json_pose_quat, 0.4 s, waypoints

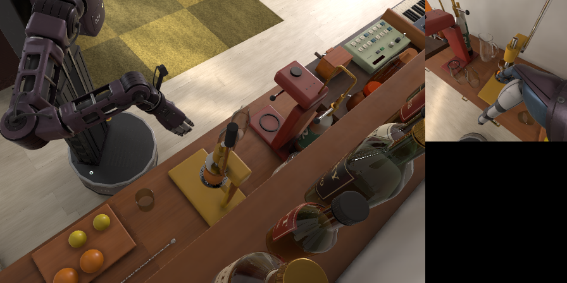R 421 -307 357, 9 53 -84, 80 -54 -25, 81, tips 13 -10 103, 18 89 104, 3 90 105, -11 90 102, -24 88 86. Camera 472 -799 1127, 7 47 -88, 99 8 12
{"arm": {"position": [0.421, -0.307, 0.357], "rotation": [0.228, -0.861, -0.423, -0.165], "gripper": 0.081, "thumb": [0.013, -0.010, 0.103], "index": [0.018, 0.089, 0.104], "middle": [0.003, 0.090, 0.105], "ring": [-0.011, 0.090, 0.102], "little": [-0.024, 0.088, 0.086]}}

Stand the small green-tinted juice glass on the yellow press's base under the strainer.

{"arm": {"position": [0.391, -0.361, 0.271], "rotation": [0.257, -0.919, -0.168, -0.245]}}
